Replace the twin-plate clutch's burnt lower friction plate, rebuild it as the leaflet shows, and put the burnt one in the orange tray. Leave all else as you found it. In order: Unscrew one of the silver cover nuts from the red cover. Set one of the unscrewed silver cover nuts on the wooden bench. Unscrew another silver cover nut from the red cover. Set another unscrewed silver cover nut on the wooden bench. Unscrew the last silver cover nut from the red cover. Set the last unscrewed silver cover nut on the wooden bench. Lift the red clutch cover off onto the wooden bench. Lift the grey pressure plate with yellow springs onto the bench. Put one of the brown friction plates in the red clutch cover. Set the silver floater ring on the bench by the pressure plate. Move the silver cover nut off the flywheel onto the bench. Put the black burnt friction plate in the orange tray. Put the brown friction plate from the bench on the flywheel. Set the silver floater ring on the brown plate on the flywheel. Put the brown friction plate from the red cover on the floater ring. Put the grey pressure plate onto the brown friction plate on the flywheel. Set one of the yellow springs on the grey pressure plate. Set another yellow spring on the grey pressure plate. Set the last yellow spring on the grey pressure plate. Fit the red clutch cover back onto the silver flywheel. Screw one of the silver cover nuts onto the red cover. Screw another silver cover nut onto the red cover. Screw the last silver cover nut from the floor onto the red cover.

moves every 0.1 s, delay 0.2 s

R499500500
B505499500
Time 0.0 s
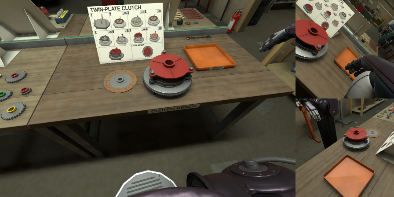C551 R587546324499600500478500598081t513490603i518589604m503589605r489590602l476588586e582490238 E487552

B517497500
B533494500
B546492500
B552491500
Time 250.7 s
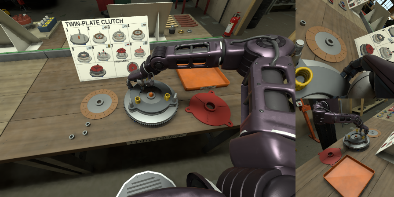C551 R484600345500600499408501538036t513515605i520563606m506563606r491536547l482535543e566540315 E487552

R499499500499500497500t500494502i500504501m500505502r500498506l501498505
R499500500499500498500t500493502
Rt500495501r500499505
Rr500500502l500500502
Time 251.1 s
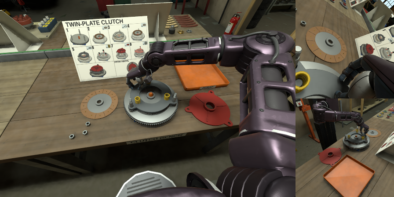C551 R484598346504600498408505538021t513523604i519557605m506556604r491535548l482534544e565539316 E487552

Rr500500502
Rl500500502
Rr500500502
hold
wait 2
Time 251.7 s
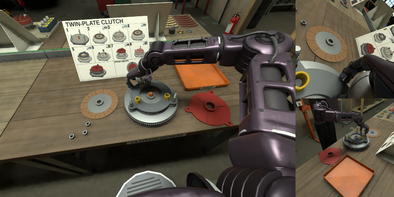C551 R484598346505600497408505538030t513518605i520561606m505561606r491534555l482533550e564539316 E487552

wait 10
R500493499501500501500t500494500i500505500m500505500
R500487499501500502500t500486500i500514500m500514500
R500483498502500503500
R501484497502501503500t500491500
R509489494501507502500
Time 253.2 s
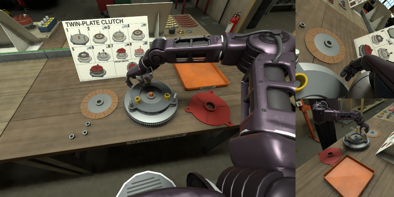C551 R484595346503600498408503538047t513510605i520570606m506570606r491534555l482533550e565538316 E487552

R517494491500514501500
R522497490500518501500
R522498490500518500500e520494488
R521500490500518499500
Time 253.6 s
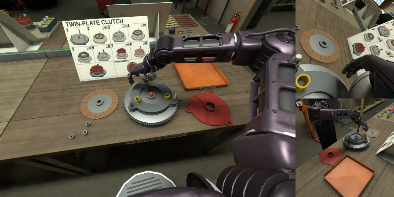C551 R490591343500600499415500553058t513504605i520575606m505575606r491534555l482533550e573536311 E487552

R519503490500518499500
R518509491500518500500
R516512493500517500500
R509509496500511500500
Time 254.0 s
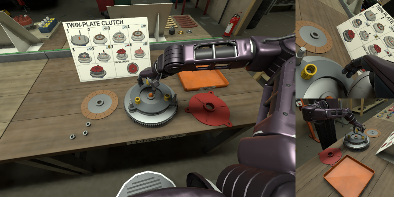C551 R497593340500600500429500571058t513504605i520575606m505575606r491534555l482533550e578536308 E487552

R502504498
hold
R499500499
hold
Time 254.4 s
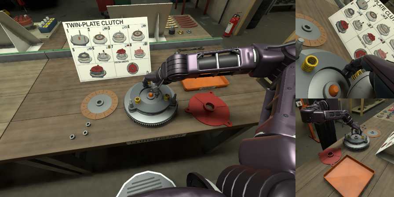C551 R501596338499600500439500579058t513504605i520575606m505575606r491534555l482533550e580539307 E487552

R500502499
R499506500
R499509500
R499511500
R499509499
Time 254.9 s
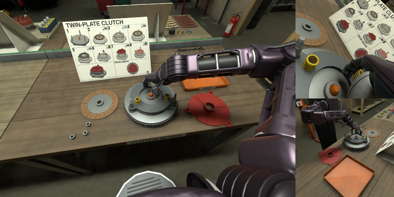C551 R501597338499600500439500579058t513504605i520575606m505575606r491534555l482533550e580539307 E487552

hold
hold
hold
R499501499
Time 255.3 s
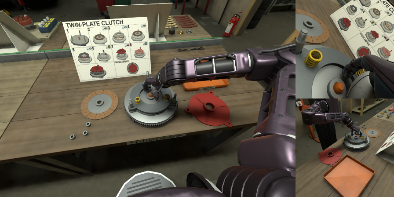C551 R501601338499600500439500579058t513504605i520575606m505575606r491534555l482533550e580541307 E487552

R499503499
R499504499
R499504499
R498504499
R498503499
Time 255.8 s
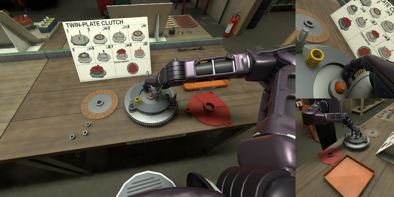C551 R501602338499600500439500579058t513504605i520575606m505575606r491534555l482533550e580542308 E487552

R499503500499501499500
R500503500
R500502499500500500500
hold
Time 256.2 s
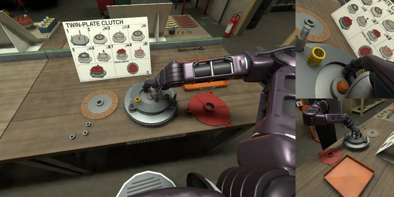C551 R500603339500600499439501580058t513504605i520575606m506574605r491534555l482533550e579543308 E487552

hold
R499502499
Rm499500500
hold
R500503500t500501500i500501500m500499500
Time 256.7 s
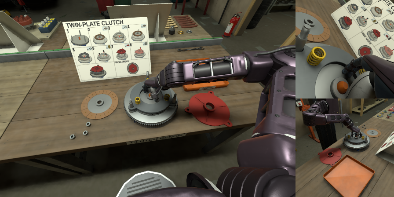C551 R500603339499600500439500579059t512503605i520575606m505575605r491534555l482533550e580543308 E487552

Rt500506500i500498500m500497500r500500499
Rt501512500i500496500m500494500r500500497l500500498
Rt501514500i500494500
R500503500t500510500m500497500l501500498
Rt500504500i500498500m500501500r500500498l501501498
Rt500509499i500495500m500495500r500500498
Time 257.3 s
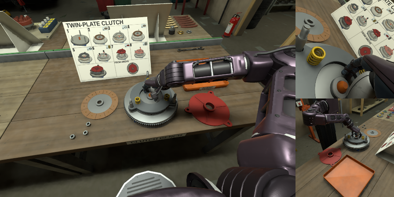C551 R500603339499600499439500579047t513510605i520571606m505569605r491534552l483533548e579543308 E487552

Rt501523495i499488499m500488498l500500498
Rt503539487i498479496m499480494r500501498l500500498
Rt505542481i498476494m499480492
Rt505543479i499480494m499479492r500501498
Ri499479494m500477491r500501498l500501499
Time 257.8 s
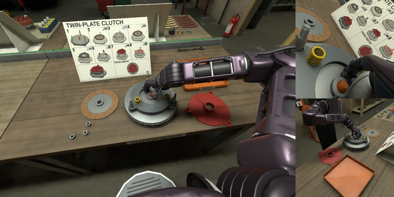C551 R500603339499600499439500579033t513517604i519563605m505562604r492534550l482533545e580543308 E487552

hold
Rr500501498l500501499
hold
Rt503540481i497482495m500479492l500501499
R499502501t502538483i497483496m500481493
R499501501t502537484i498484496
R499499501t502536485m499482494
R499498501t501535486i499485497e498495500
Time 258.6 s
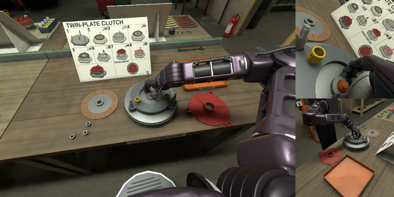C551 R501603339500600499439500579032t514517604i520562605m506562604r492536547l482535543e579543308 E487552

R498497501t501534486
R499495501t501534487i498486497m499483494
R499494501t501532488i498487497m500484494
R499493501t500531489
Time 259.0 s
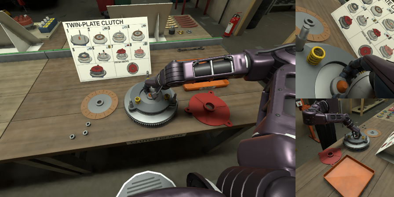C551 R501603338500600499439501579032t514517604i520562605m505562605r492536547l482535543e579541308 E487552

R499492501t500529490i499488497m500485495
R500495499t501523492i499490497m499488496
R498497501t503513496i500494499m499494500r500501499l500500499
R497499501t502501501i500499501m500499502r500501498
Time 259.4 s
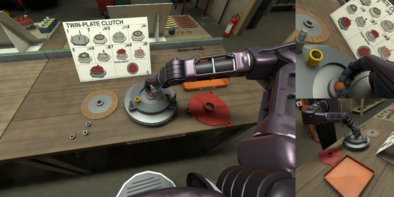C551 R501600339500600499439500579007t512532601i519552603m505551601r492536547l482535543e579540308 E487552

Rt501492503i500504502m501504503
Ri500506502m501506503r500499501l500499501
Rt501494502r500498504l501499503
Rt500494501i501502500m500504501r500498506l501498505
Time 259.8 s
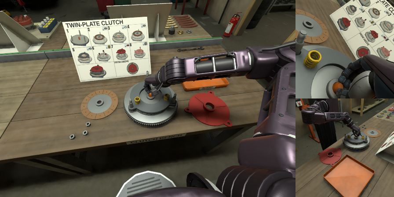C551 R500600339500600499439500579014t512527603i519554605m505552604r492537546l481535542e580540308 E487552

hold
Rt500488500i500510500m500512500
R499501498t500487500i500513500m500514500r500500502l500500501
R499502498i500511500l500500501
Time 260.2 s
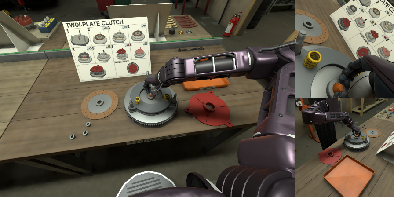C551 R501600339500600499439500579023t512521604i520557605m505556605r492535551l482533547e580540308 E487552

Rr500500502l500500501
Rl500500501
Rr500500502l500500501
Rr500499502l500500502
hold
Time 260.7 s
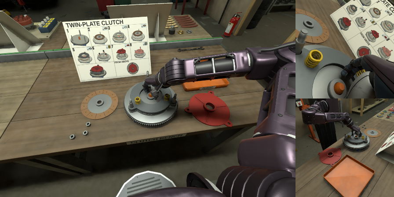C551 R500601338500600499439500579048t512509604i520569605m505570605r492534555l482533549e580540308 E487552

R499501500
R499503500
R499505499
R499504499
R499504499
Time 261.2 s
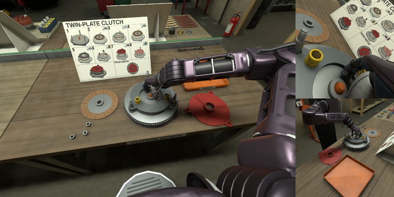C551 R500602339500600499439500579048t512509604i520569605m505570605r492534556l482533550e579541308 E487552

R499504500
hold
hold
R500502499t500505500i500495500m500495500
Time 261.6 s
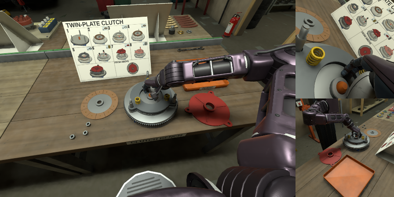C551 R500603339499600500439500579048t512509604i520569605m505569605r492534556l482533550e579542308 E487552

R500503499
Rt500505500i500495500
Rt500505500i500495500m500495500
Rt500505500i500495500m500495500
R499503499i500495500
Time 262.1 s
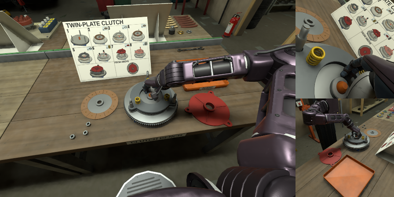C551 R500603339499600500439500579042t512510604i520565605m505565605r492534556l482533550e579542308 E487552

Rt501500500i500495500m500500501
Rt500499500i500495500m500501500
R500505499i500495500
Ri500497500
Rt501514499i499494499m500494499r500500499
Rt503530493i498486496m499486496r500500498l500500498
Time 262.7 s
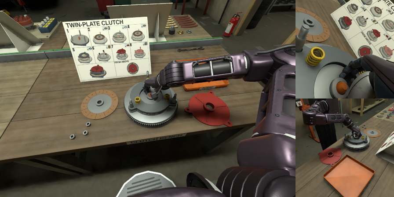C551 R500603339499600500439499579038t512511604i520561606m505563605r492534556l482533550e579542308 E487552

Rt505544483i497478493m499479492r500500497
Rt505543480i497476491m499479490l501500498
Rt506544480i497474491m499477490r500500498l501501498
R500501499t506544479r500500498
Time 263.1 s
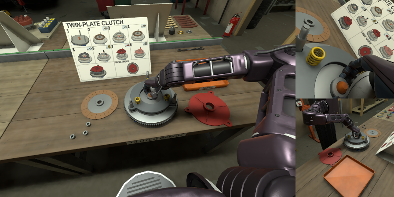C551 R500603339499600500439500579032t512515604i520560605m505560605r492534553l482533548e579542309 E487552

R500498500m501477490r500500498l500500498
R499497499i495474490m504480491r500500498l500500498
hold
Ri492473489r500500498l500500498
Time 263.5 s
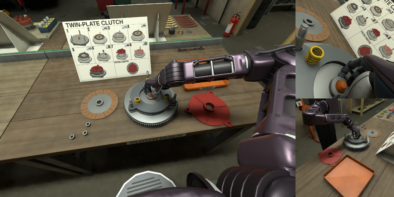C551 R501603339499600499439500580029t513516604i524560606m501557604r492534551l482534546e579542308 E487552

hold
R497498497
R498498498m504481490r500501499l500501499
R497496497
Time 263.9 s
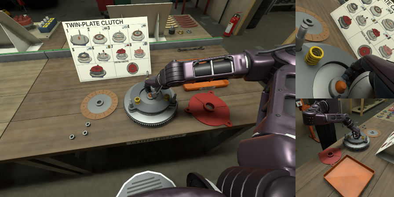C551 R501603339500600499439500580029t511516604i512561605m501556605r492533549l482534544e579542308 E487552

R496495496
Ri504475491r499501499
Rt508523487i504483493m500486492
Rt507513494i502486495m499487496r500501499
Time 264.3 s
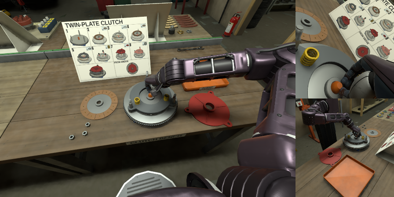C551 R500601339500600500440500580000t508540597i514548602m505547601r492534548l482535543e579541307 E487552

Rt506508497i501489497m499489497r500501500
Rt506505499i501491498m500490498l500500501
R499498494t506502501i502492499m502492498r500500502
R499493494t505498503i501494500m501493499l500499502
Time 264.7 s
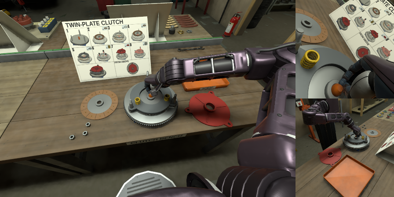C551 R500601339499600500440500580000t508543597i518545603m504547603r491536547l482535543e579541307 E487552

R499490494t505494504i500496500m500495499r500499502l500499502
R500489495t504492504i500498500m500496499r500499502l500499502
Rt502496502i500499500m500496499r500499503l500500502
R500497500t502498501l500500502
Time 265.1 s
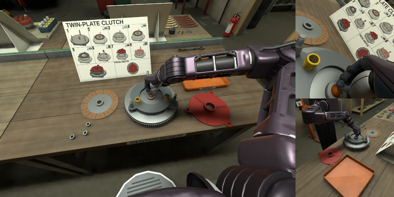C551 R500597338500600499439500579000t511538601i519542604m505545604r492535550l482534545e580539308 E487552

Rt501497503i500499501m500497501r500499505l500499504
hold
Rt501499502
Rt500486501i501514500m500516500
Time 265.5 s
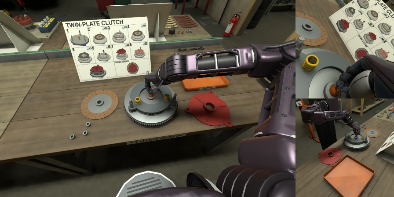C551 R500597338500600499439500579000t512534604i520542606m505543605r492534555l482533549e580539307 E487552

Rt500475500i501526500m501525500
Rt500472500i502530500m500527500
Ri499522499m500520499
hold
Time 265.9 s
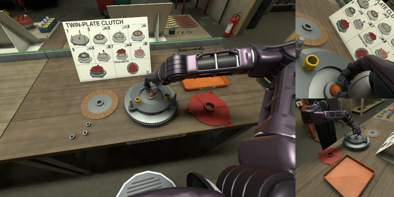C551 R500597338500600499439500579040t512513605i521565606m506565606r492534556l482533550e580539307 E487552

Rm500505500
hold
hold
hold
hold
